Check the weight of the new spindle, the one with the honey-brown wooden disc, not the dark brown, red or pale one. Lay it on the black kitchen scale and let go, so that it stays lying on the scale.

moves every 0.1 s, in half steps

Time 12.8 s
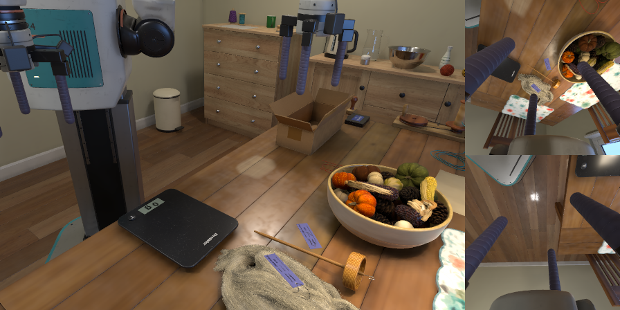C528 R408555383500600500599500516116e311475384 L540540412500600500599500516116e462435458

R498498501 L498498501500500500495
L497506488500496500500e496508471
L498518468500490500487e489518433
R496500502 L501534445500482500500e496530413
L505548424499474498492
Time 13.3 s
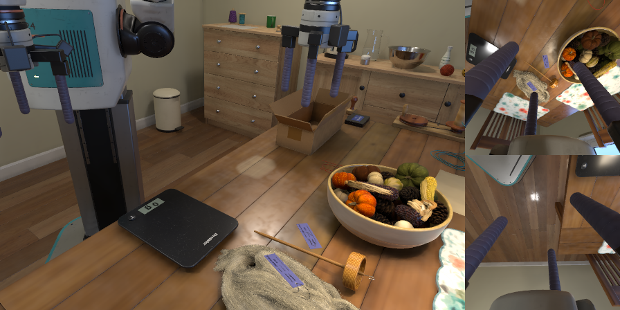C528 R408555383500600500599500516116e311475384 L540546403500600500597500526098e461439446

L505558415499472498500
L505558413500472500492
L503558414498472501500
L501560415497472499492e517556428
L500564418497472499500
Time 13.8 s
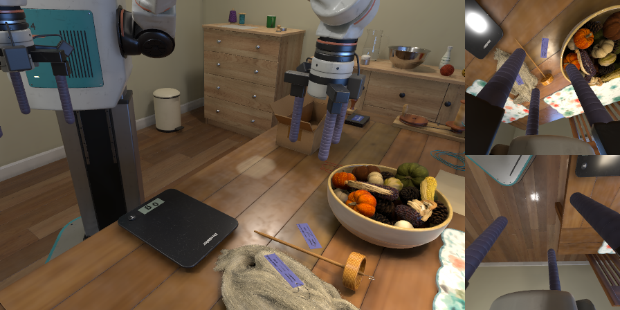C528 R408555383500600500599500516116e311475384 L542563379499600501586500551079e467452426

L502568421497472499491
L503574425497470499500
R499498503 L504578431499468498493
L503578440499470498500
L504572448497474499500e513572453
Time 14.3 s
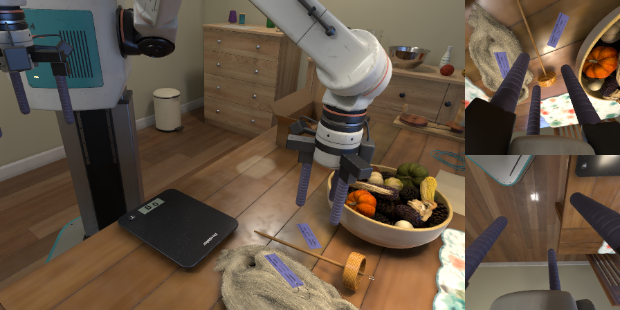C528 R408555383500600500599500516116e311475384 L543584359499600501569500573062e473470410

L503554462497478499500
L501534476497486499500
L497516488497492499500
L498504496497496499503
L498496501499500498500
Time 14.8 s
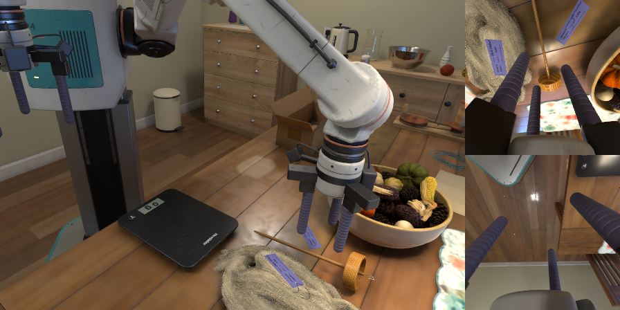C528 R408555383500600500599500516116e311475384 L544592354499600500561500579063e474479405

hold
L498496501499500498495
hold
hold
hold
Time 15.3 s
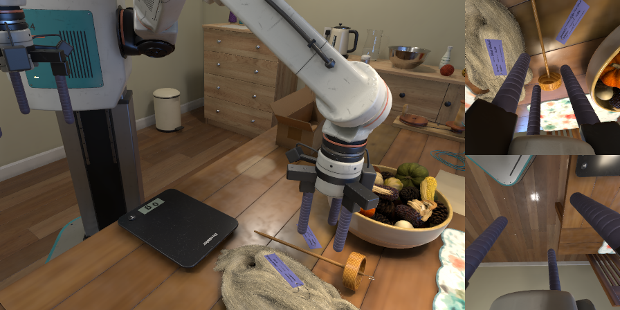C528 R408555383500600500599500516116e311475384 L544592354500600500561500579060e474479405

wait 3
L497494503
L495494504
hold
hold
L498500501500500500496
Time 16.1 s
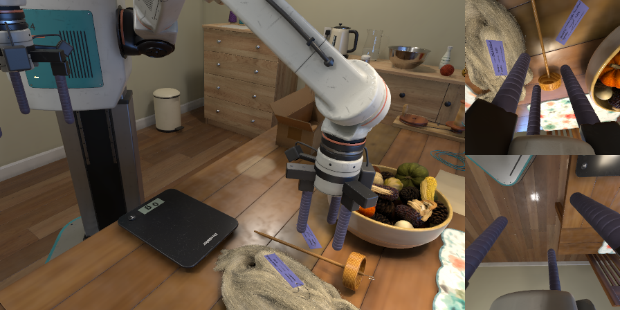C528 R408555383500600500599500516116e311475384 L543591355500600500561500579060e473478405

L501516502
L503536501500500500489
L504554500
L503562501500500500495
L501554502
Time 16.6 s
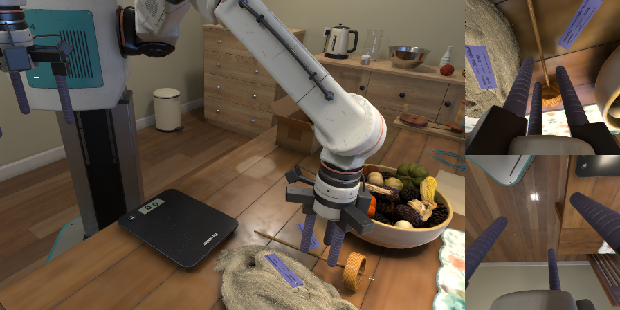C528 R408555383500600500599500516116e311475384 L545604354500600501561500579044e477485403

L498538501
L498524501
L499518503
hold
L498500501500500500503
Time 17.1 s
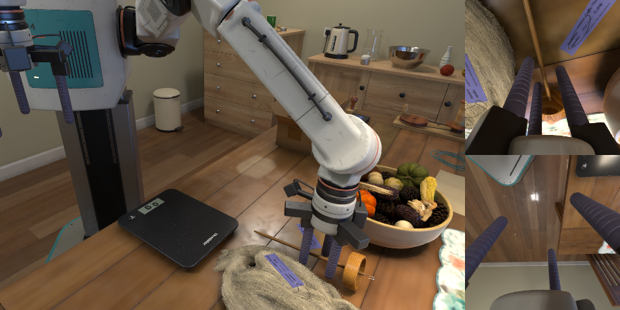C528 R408555383500600500599500516116e311475384 L545610354500600500561500579044e479490401

hold
L499496503497500499460
L499496503497500499460
L498498501500500500460
L498498501500500500460
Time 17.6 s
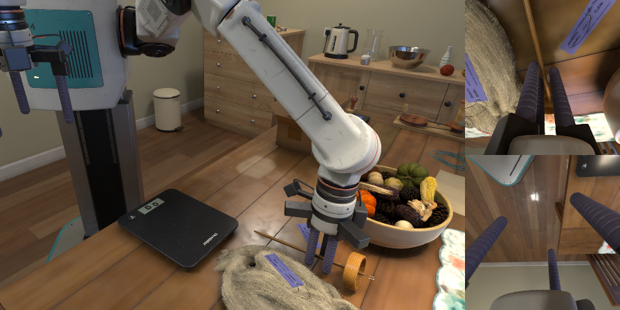C528 R408555383500600500599500516116e311475384 L545610354500600500561500579012e479489401

L499498503500500500477
hold
hold
hold
L494478502e490498496
L491456504
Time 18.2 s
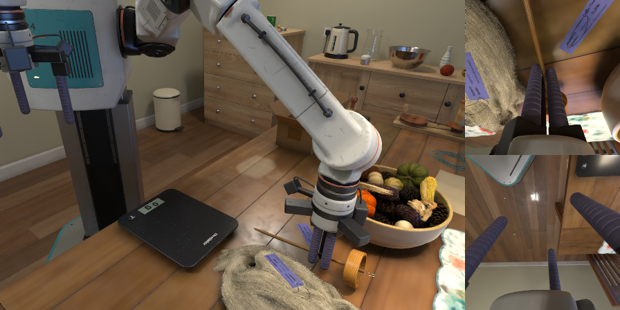C528 R408555383500600500599500516116e311475384 L545608354500600500561500579012e478489401

L486434504
L481424506
L476426506
L474436506
L481454506
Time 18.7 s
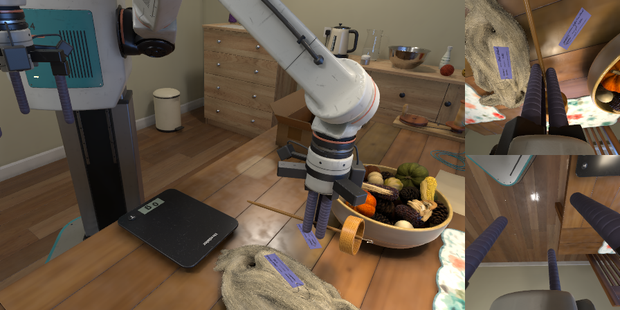C528 R408555383500600500599500516116e311475384 L539590356500600499561500579012e471476406

L488472503
L494486500
hold
hold
hold
L472496512500506500500e477494497
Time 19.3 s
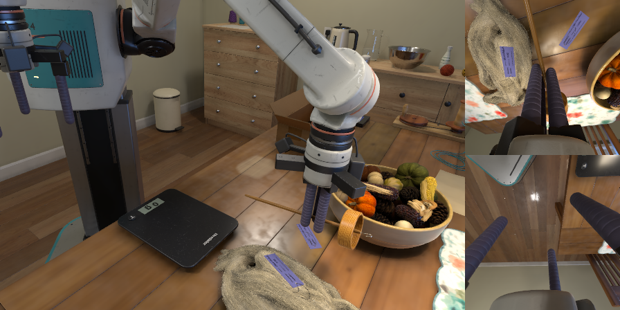C528 R408555383500600500599500516116e311475384 L539588356500600500561500579012e470474407

L443496524500512500500
L416494533499516498500
L401492538500520500500
L396492542500524500500
L396494542500524500500e430464525
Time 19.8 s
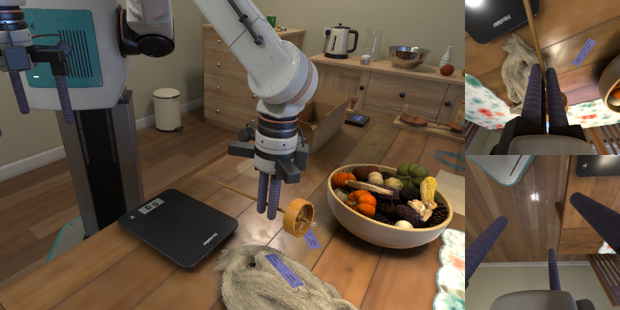C528 R408555383500600500599500516116e311475384 L517587364501600499573500568012e454462412

L399494543502522499500
L401496544503522501500
L402498546501522502500
L400504546501520502500e466464543
L401516544501522502500
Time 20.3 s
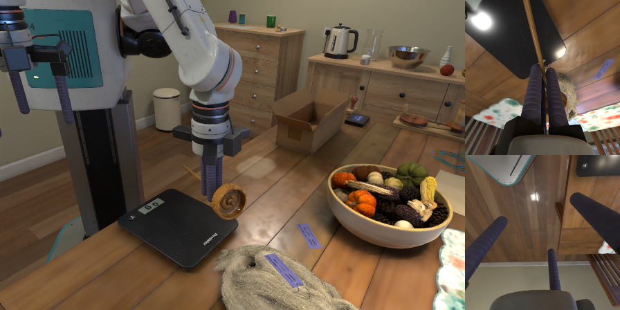C528 R408555383500600500599500516116e311475384 L492587374501600499585500553012e438452422

L412532537501526502500
L439554526500524500500
L469566513498516501500
L489556505
L499538503
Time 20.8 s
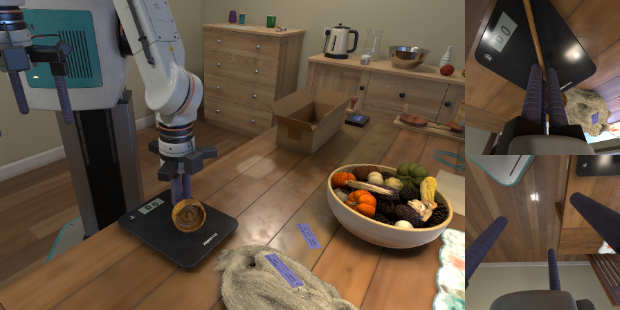C528 R408555383500600500599500516116e311475384 L475601381500600499593500536012e440454420

L499524503
L497516503500502500500
hold
L498502501
hold
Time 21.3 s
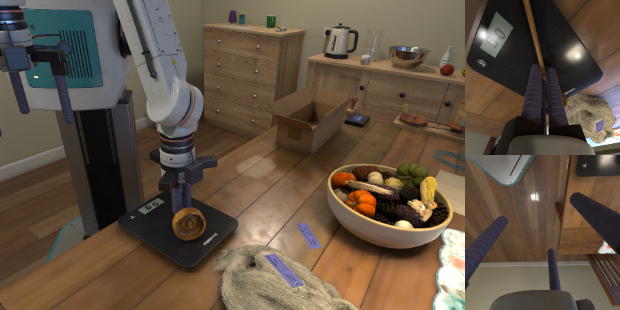C528 R408555383500600500599500516116e311475384 L475606381500600499594500535012e442456418

L499498503
L501496502500500500522
hold
hold
hold
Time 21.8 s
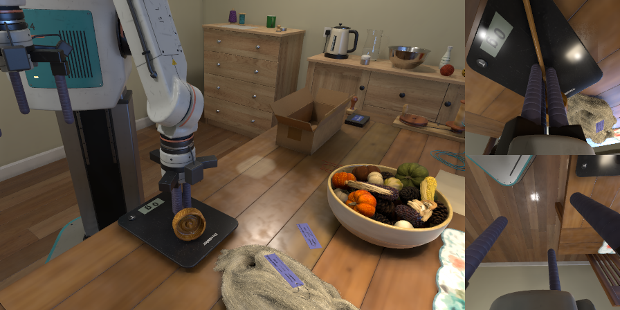C528 R408555383500600500599500516116e311475384 L475606381500600499594500535012e442456418

hold
hold
hold
hold
L499496503499500498505
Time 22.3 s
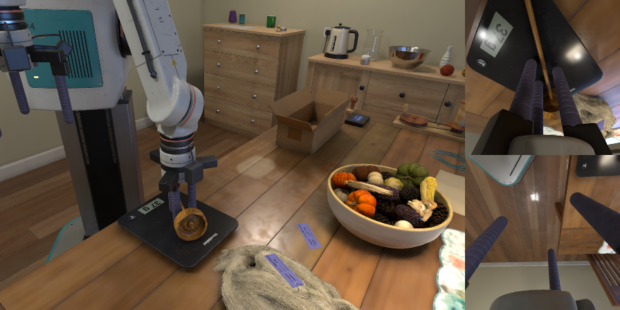C528 R408555383500600500599500516116e311475384 L475605381500600499594500535038e442456418

L499482503
L497462503500500500509
L497440503e468476531
L497424503500500500516
L498414501e479462554
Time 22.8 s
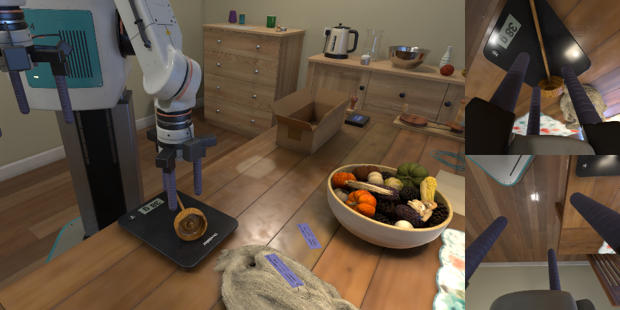C528 R408555383500600500599500516116e311475384 L475591382501600499594500535064e435450425

L499412503501500502512
L501422502
L501438502500500500504e488480538
L498456501
L498472501
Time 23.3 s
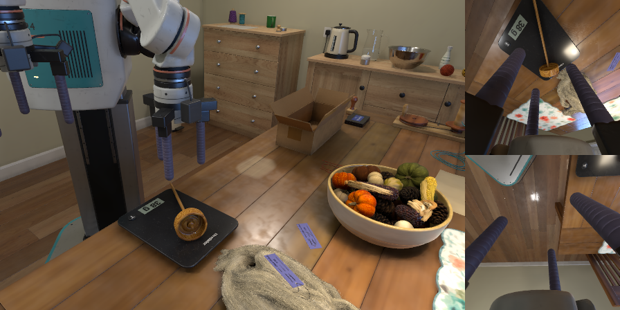C528 R408555383500600500599500516116e311475384 L475574382501600498594500535080e432442439

L499486503
hold
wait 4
L501500502
hold
hold
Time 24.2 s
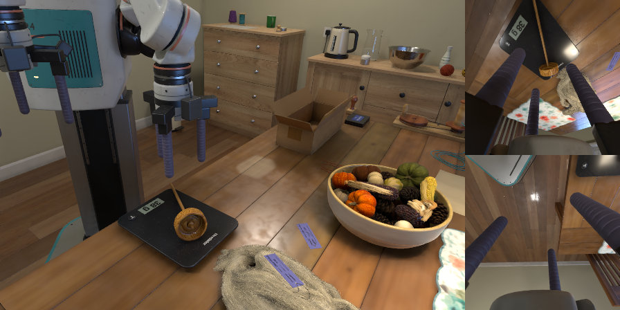C528 R408555383500600500599500516116e311475384 L475574382500600499594500535080e432442440

hold
hold
hold
hold
hold
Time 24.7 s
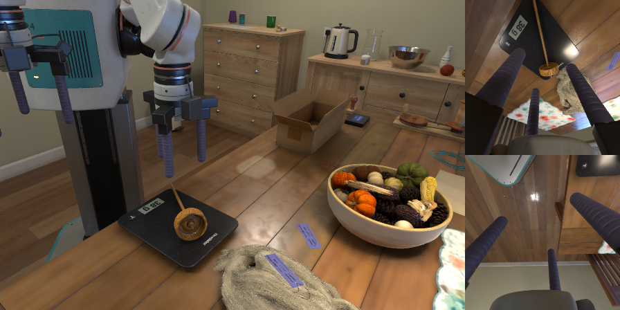C528 R408555383500600500599500516116e311475384 L475573382500600499594500535080e432442440

hold
hold
hold
hold
hold
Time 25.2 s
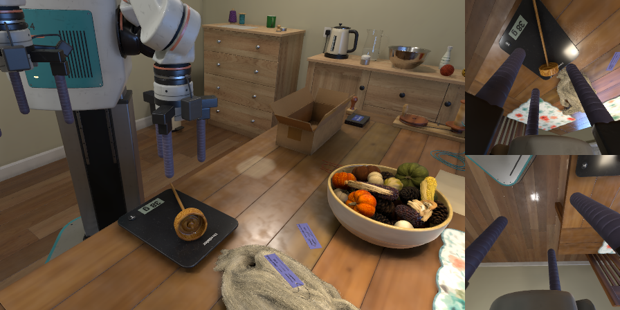C528 R408555383500600500599500516116e311475384 L475573382500600499594500535080e432442440

done
